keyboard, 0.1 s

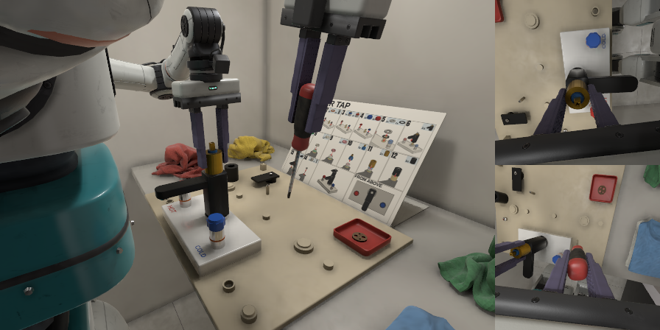R 85 80 389, -11 98 18, 52 21 -83, 29. L -79 194 535, 1 100 0, -81 1 -58, 41. Base. Camera 382, -1 36 93, 100 2 0

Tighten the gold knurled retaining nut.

R> x28 L> e9 x4
